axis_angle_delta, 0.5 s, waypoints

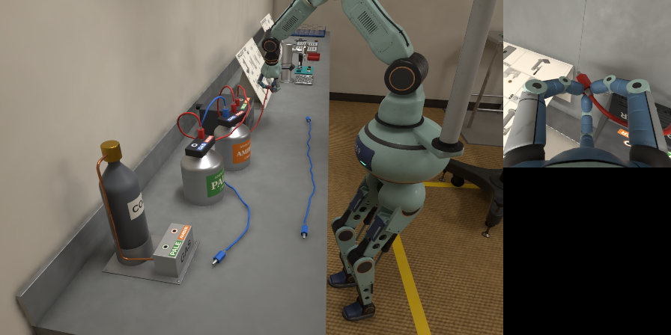R 358 -452 972, -11 -36 -93, 62 71 -35, 13, tips 0 -14 130, 13 7 132, -13 7 132. Base. Camera 687 1077 1516, -13 -84 -53, -99 15 1

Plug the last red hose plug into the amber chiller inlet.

position: 7.6 3.2 4.2; rotation: 0.83 -0.51 -0.21 22.2; gripper: 0.0; thumb: 0.0 0.5 -0.2; index: -1.5 -0.6 -1.1; middle: 1.5 -0.6 -1.2
